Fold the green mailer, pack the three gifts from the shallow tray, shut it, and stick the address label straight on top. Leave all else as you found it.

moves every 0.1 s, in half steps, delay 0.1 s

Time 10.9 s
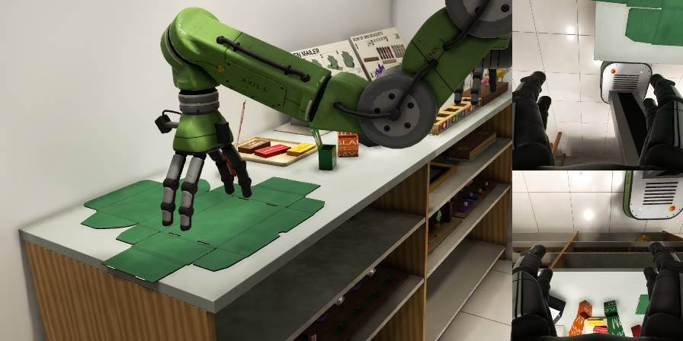C517 R625567582500600500441500419126t518426647i518574647m482574647r482426647e602530512 L476580460501600501559499581126t518574647i518426647m482426647r482574647e544539432

R500500498 L500500498
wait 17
R498498500 L500498500502496500500t500499500i500501500m500501500r500499500
R482502498502500502500t500506500i500494500m500494500r500506500 L500500502505478503500t500494500i500506500m500506500r500494500e507500497
R462506496503500505500t500512500i500489500m500489500r500511500e496502483 L497500505509458508500t500488500i500512500m500512500r500488500e507498497
R452508496503500505500t500511500i500489500m500489500r500511500 L496500507510448508500t500489500i500512500m500512500r500488500
R448508495503500505500t500509499i500490499m500490499r500510499 L496500507510446508500t500491500i500511500m500511500r500489500
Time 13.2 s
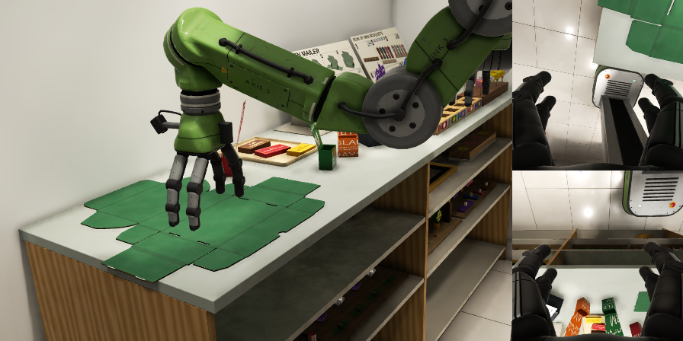C517 R618568581498600502441500419110t518437647i518563647m482563647r482437647e601531509 L475579462497600505537496593110t518563647i518437647m482437647r482563647e546540431

R448510495503500505500t500506500i500489500m500489500r500511500 L496502509507446504500t500494500i500511500m500511500r500489500
R448508493503500505500t500505500i500489500m500489500r500511500 L494500511505446497500t500495500i500511500m500511500r500489500
R448508495503500505500t500505500i500488500m500488500r500512500 L494500511506446493500t500495500i500511500m500511500r500489500
R448508495503500507500t500507500i500489498m500489498r500511498 L494500509506448491500t500493500i500511497m500511497r500489497
R450508495503500507500t500508500i500489493m500489493r500511493 L494500509505448495500t500492500i500511493m500511493r500489493
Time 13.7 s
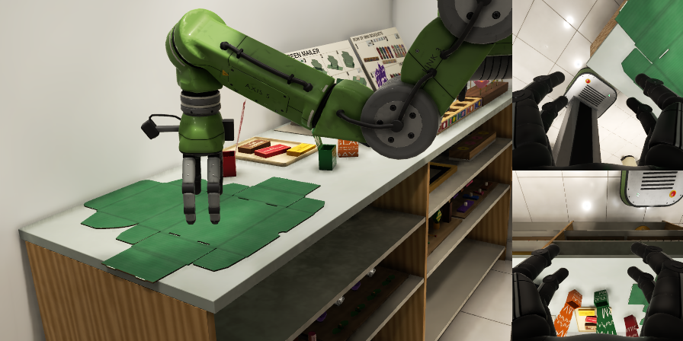C517 R604571580495600504441500419084t518447647i518547646m482547646r482453646e601535505 L473580464495600509489491599084t518553647i518454646m482454646r482546646e544543432

R450508493503500505500t500508500i500488487m500488487r500512487 L496500509504446499500t500491500i500512487m500512487r500488487
R450506493505500505500t500509497i500489486m500489486r500511486 L496500507506446501500t500491497i500511487m500511487r500489487
R450506493505500507500t500509493i500496493m500496493r500504493e505526495 L496500507506446501500t500491493i500504493m500504493r500496493e500506500
R502500498500500500500t500509491i500497496m500497496r500503496e500500500 L502500498500500500500t500492490i500503496m500503496r500497496e498502502
Rt500510487 Lt500490487i500501498m500501498r500499498e500500500
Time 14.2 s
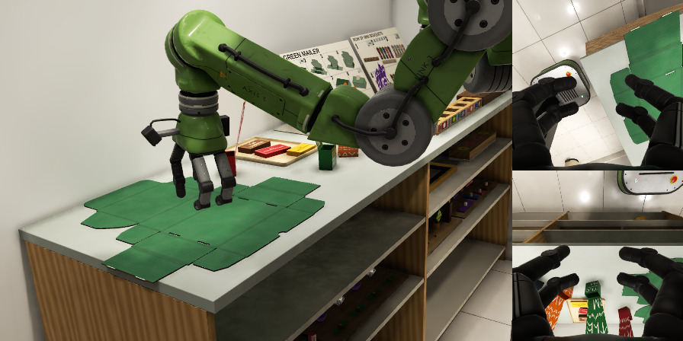C517 R594572580492599507441501419055t518461640i518533632m482533632r482467632e602539504 L472580466493599509455488589055t518538640i518468632m482468632r482532632e543545432

Rt500508496i500497499m500497499r500503499 Lt500493496i500503499m500503499r500497499
Rt500499503i500496498m500496498r500504498 Lt500500503i500504498m500504498r500496498
R500498500t500498504 L500498500t500502504
Rt500499500i500497499m500497499r500503499 Lt500500499
R498498498t500507496i500493498m500493498r500507498 L500498500500498500500t500494495i500506498m500506498r500494498
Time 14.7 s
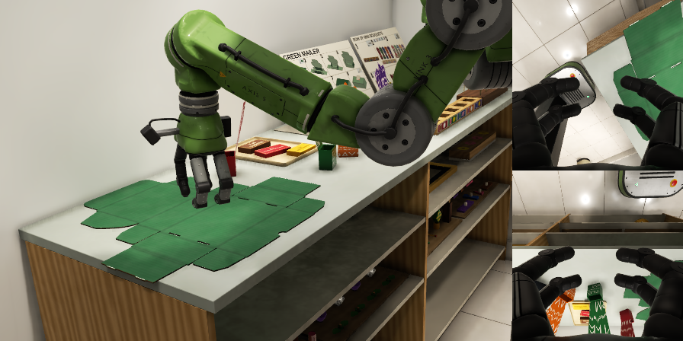C517 R596572580493600507441501419047t518465638i518528630m482528630r482472630e602538504 L472580466493599509461489592046t518534637i518472629m482472629r482528629e543545432

R495500497t500503493i500503501m500503501r500497501 L500500500502494500500t500497495i500497501m500497501r500503501
R493500496502500502500 L500500502502490500500t500499495
R491500496 L500500502502490500500
R491498496t500500499 L500500502502490500500
R490498498e501508504 L500498502502490500500
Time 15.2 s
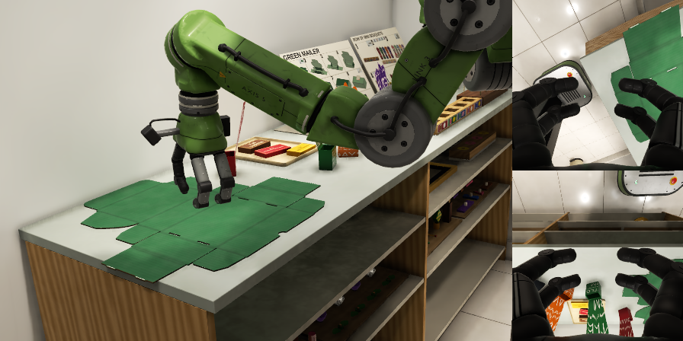C517 R594572579492599507441501419046t518469631i518531631m482531631r482469631e602538503 L472580467492599510455487588046t518531631i518470630m482470630r482530630e543546432

R491498496500500502500e501514504 L500498502502490500500e498502502
R491500496 L498500502500490500500
R478502495502500502500 L497500503502480500500
R500500498500500500500 L500500498500500500500
L503500497
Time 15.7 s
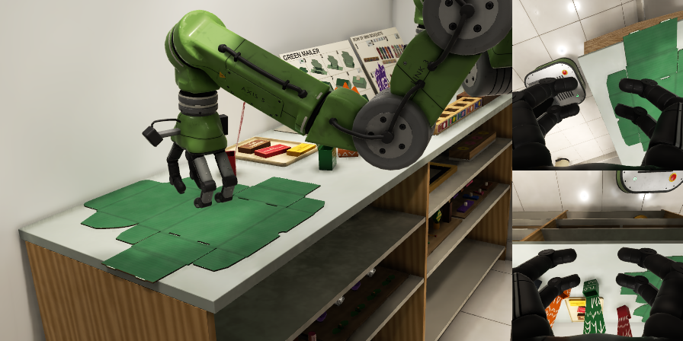C517 R591572579491599508441501419046t518469631i518531631m482531631r482469631e602541503 L471580467491599510447487584046t518531630i518470630m482470630r482530630e542546433

hold
hold
R502498500
hold
R498500500 L500498500500496500500
R492500498 L500500500502490500500
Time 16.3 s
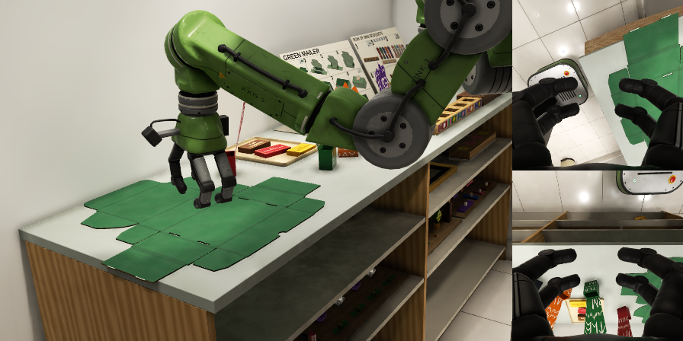C517 R592572579491599507441500419046t518469631i518531631m482531631r482469631e602540504 L471580467492599510450487585046t518531630i518470630m482470630r482530630e542546433

R488500499502500502500 L500500500502488500500
R486502499 L500500500502486500500
R488504499 L500500502502486500500
R488502499 L498500502502486500500
R488502497502500502500 L498498502502486500500
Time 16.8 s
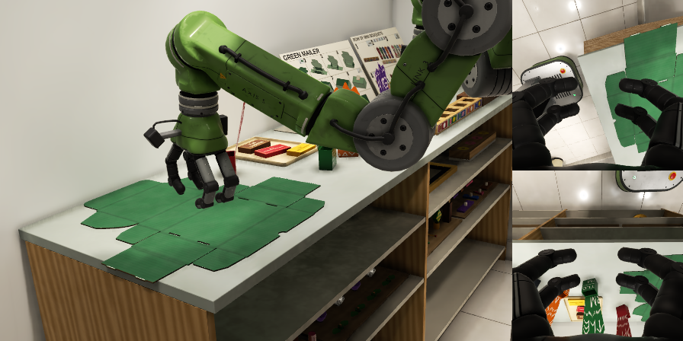C517 R589572579490599508441500419046t518469631i518531631m482531631r482469631e603542504 L471580467490599511440486579046t518531630i518470630m482470630r482530630e542547433

R486502497 L500498502502486502500
R500500498500500500500 L500500498500500500500
hold
R506498499
L502498500
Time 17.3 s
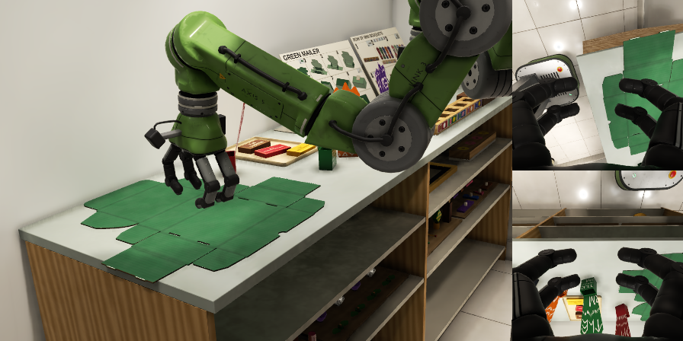C517 R588573579490599508441500419046t518469631i518531631m482531631r482469631e603542504 L470580467490599511437485576046t518531630i518470630m482470630r482530630e542547433

hold
hold
R500500498
L502500498500498500500
L502500500500496500500
R498500500
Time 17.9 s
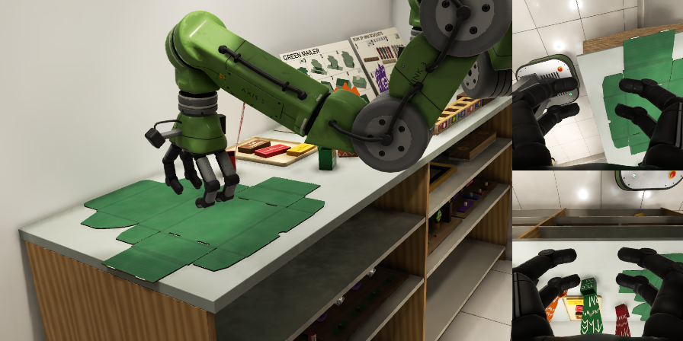C517 R588573579490599508441500419046t518469631i518531631m482531631r482469631e603542504 L470580468490599511436485576046t518531630i518470630m482470630r482530630e542547433

L502500500502496500500
R498500500502500502500 L502500500
R498500500 L500500500500496500500
R498502500
R486502499 L500500502502484500500
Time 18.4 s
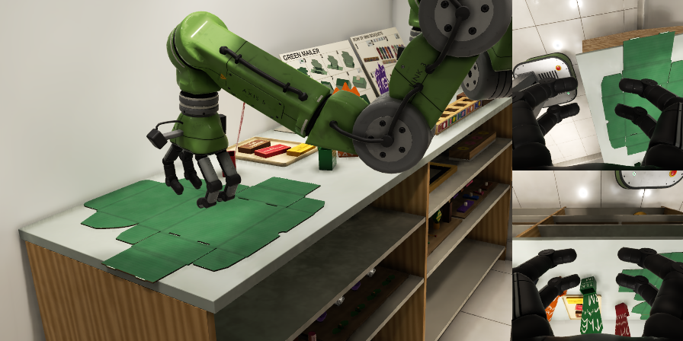C517 R587573579489599508441500419046t518469631i518531631m482531631r482469631e603543504 L470580468489599511434485573046t518531630i518470630m482470630r482530630e542547433

R468504495502500502500 L499498506504464501500
R454506494503498505500e507506495 L496498509508450500500
R448506493505500505500 L494500511511448498500
R449506491503500505500 L496502509513448497500
R449504491503500507500 L496502509513448497500
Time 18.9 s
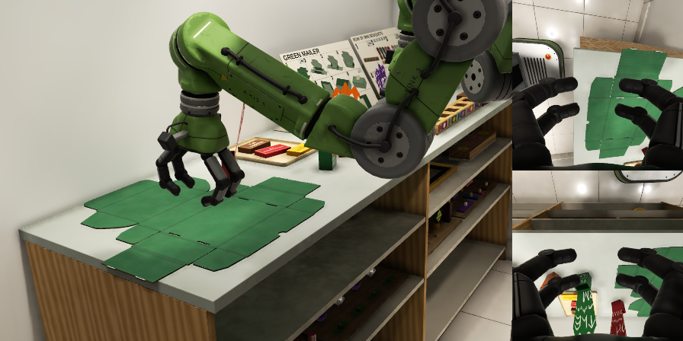C517 R577574578487599511441501419046t518469631i518531631m482531631r482469631e604545504 L469580470486598512412482545046t518531630i518470630m482470630r482531630e542550433

R451506492503500507500 L496500509513448497500
R450504493505500505500 L498500510513448497500
R452504496505500505500 L496498509513448497500
R450508495503500507500 L496500507513446495500
R449508497503500507500 L496500507513446495500
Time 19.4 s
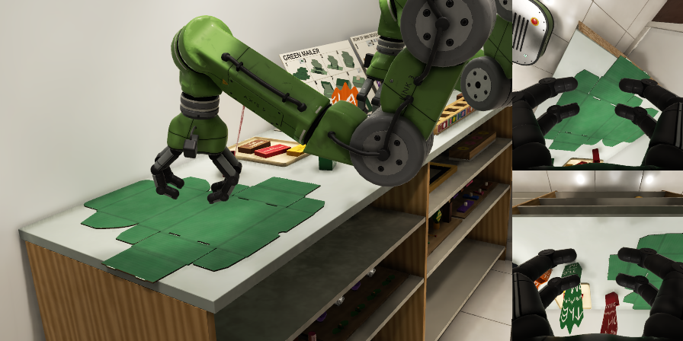C517 R563576577483598514441501419046t518469631i518531631m482531631r482469631e605548506 L468581472483597516402483497046t518531630i518470630m482470630r482531630e541553433

R446506497503500505500 L496500509513448497500
R446506495503500505500 L496500509513448497500
R446508493503500507500 L494500509513448497500
R437512491505500507500 L492500510516434493500
R420512491506498509500 L490498516520414492500
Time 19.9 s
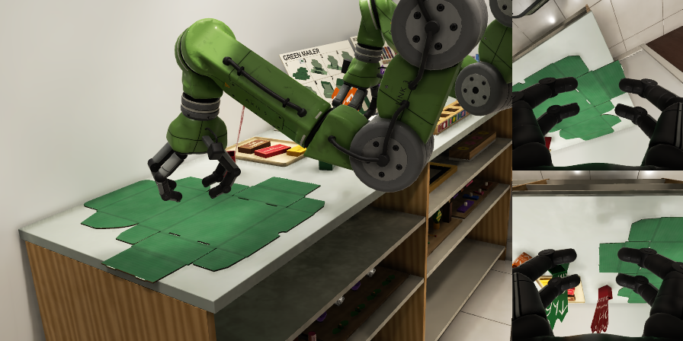C517 R549579576479596516441501419046t518469631i518531631m482531631r482469631e603551510 L466581475478596518414490450046t518531630i518470630m482470630r482531630e541554433

R432510494 L493498515518426494500
R466504497503500505500 L496500507511462498500
hold
hold
hold
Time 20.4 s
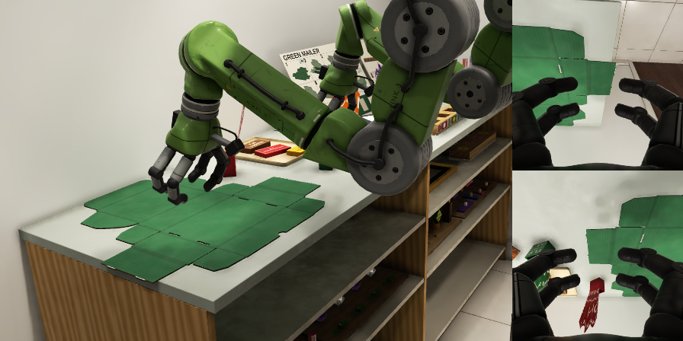C517 R537580575476595519441501419046t518469631i518531631m482531631r482469631e601552512 L465581477474595518441499419046t518531630i518470630m482470630r482531630e542555433

hold
L502498498
R502500498
hold
R502498498
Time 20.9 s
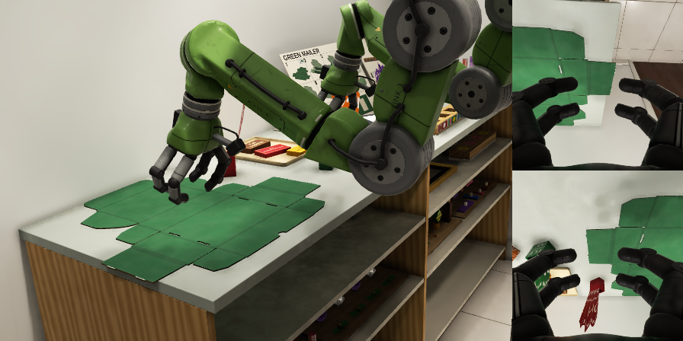C517 R538580575475595519441501419046t518469631i518531631m482531631r482469631e602552512 L465581477474595518441499419046t518531630i518470630m482470630r482531630e542555433

L503498497
hold
B501501499
B506504495
B511508491
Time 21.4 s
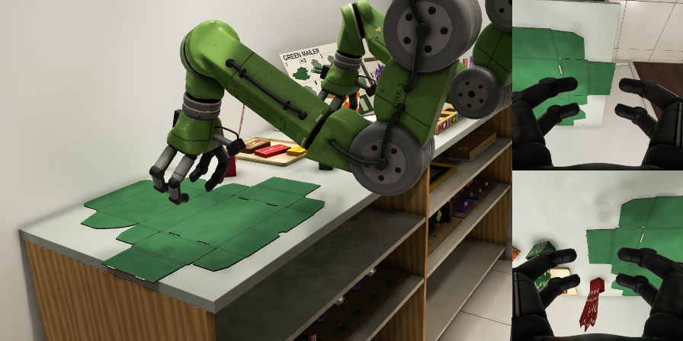C517 R538580575475595519441501419046t518469631i518531631m482531631r482469631e601552512 L465581477474595518441499420046t518531630i518470630m482470630r482531630e541555433

B512508491
hold
hold
hold
hold
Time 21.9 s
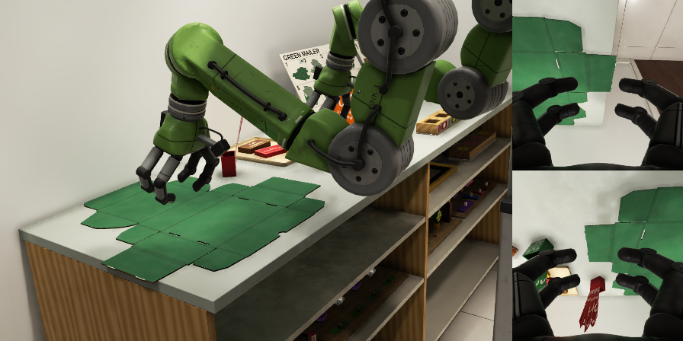C517 R534581576476595520440501420046t518469631i518531631m482531631r482469631e598552512 L459581480475595518439499421046t518531630i518470630m482470630r482531630e537555434

hold
hold
hold
hold
hold
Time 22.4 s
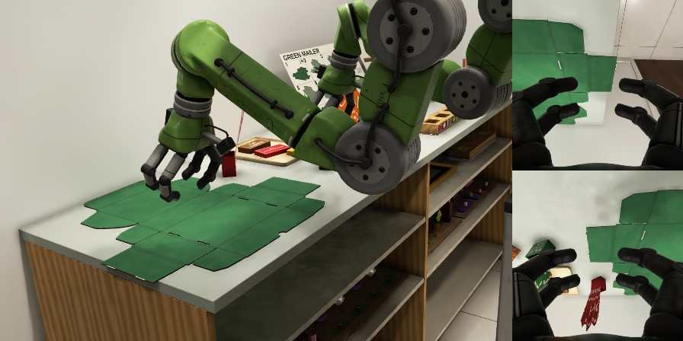C517 R536580576476595519440501420046t518469631i518531631m482531631r482469631e598552512 L461581480474595518439499421046t518531630i518470630m482470630r482531630e537555434

hold
hold
R504504499 L502504498
R500518500e500518502 L500518500e500518500
R500534500e500534502 L500534500e500534500
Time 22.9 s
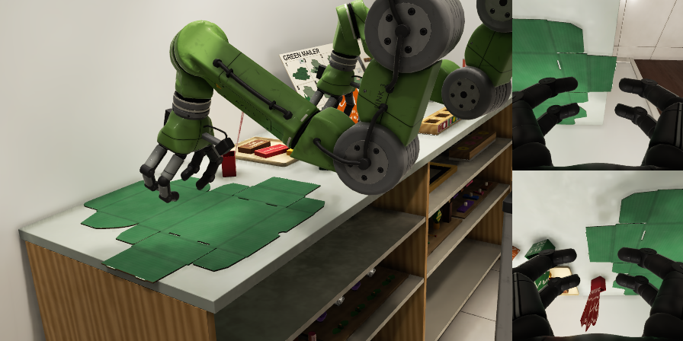C517 R536581576476595519440501420046t518469631i518531631m482531631r482469631e598553512 L461582480475595519439499421046t518531630i518470630m482470630r482531630e537556434

R500546498e500544498 L500546498e502544498
R500548498e502544498 L500548498e502544498
R502548498e500544498 L502548498e502544498
R502542498e500544500 L504544499e500544500
R502542498e500544500 L502542498e500544500
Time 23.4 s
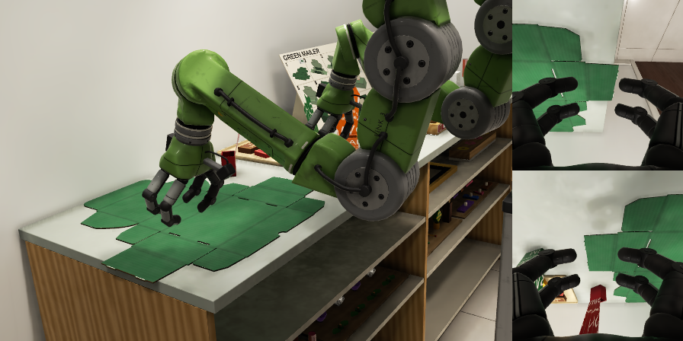C517 R536593576476595519439501420046t518469631i518531631m482531631r482469631e598565511 L461594480475595518439499421046t518531630i518470630m482470630r482531630e537568434

R500544498e500544500 L500544498e500544500
R500544500e500544500 L500544500e500544500
R502540500e500544502 L502540500e498544500
R502540500e500544500 L502540498e500544500
R502536498e500542502 L502536498e498544502
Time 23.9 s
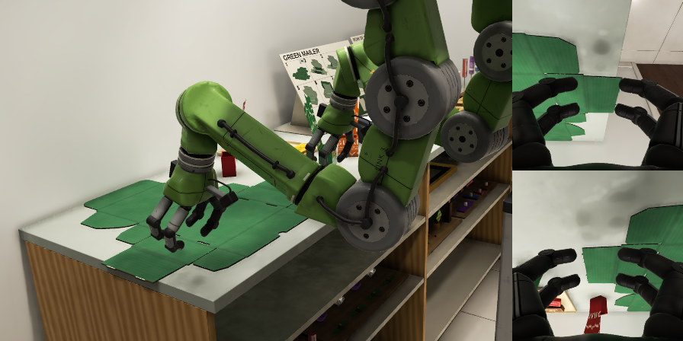C517 R536605576476595519440501420046t518469631i518531631m482531631r482469631e598576512 L461605480474595518439499421046t518531630i518470630m482470630r482531630e537579434

R502526498e497538503 L502526498e495538503
R502512498 Le495522503
L500502498
hold
hold
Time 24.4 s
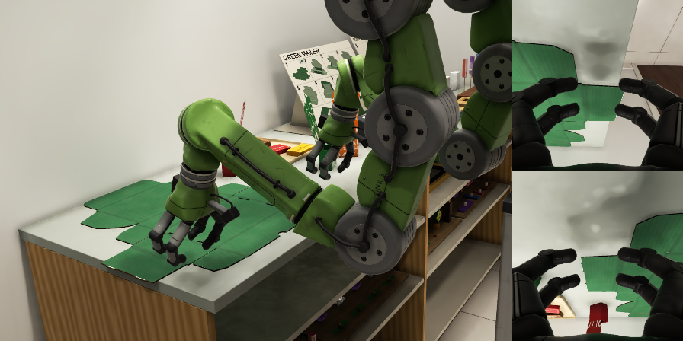C517 R536609576476595520440501420046t518469631i518531631m482531631r482469631e598581512 L461610480474595518439499421046t518531630i518470630m482470630r482531630e537584434

R500500498
R495500503 L497500503
R468500524502500502500 L473500521502500502500
R441498545503500505500 L444498541503500505500
R424496557503500505500 L425498555503500505500
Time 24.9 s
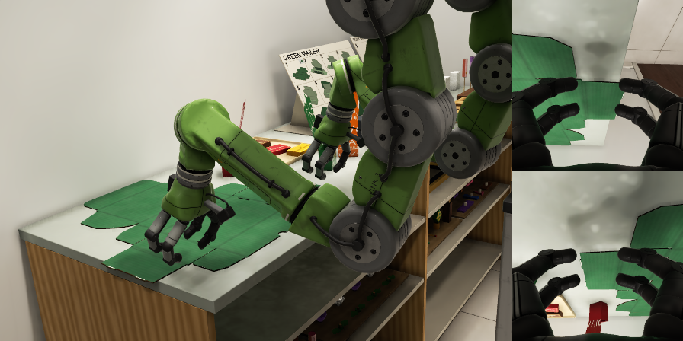C517 R530609581474594520440501420046t518469631i518531631m482531631r482469631e593581517 L455610484473594519439499421046t518531630i518470630m482470630r482531630e531584437

R420496559503500505500 L420498559503500505500
R422496557505500505500 L420494557503500505500
R425494554505500505500 L421492555505498505500
R428492552505500507500 L425492554505498507500
R424490551505500507500 L427492554505500507500
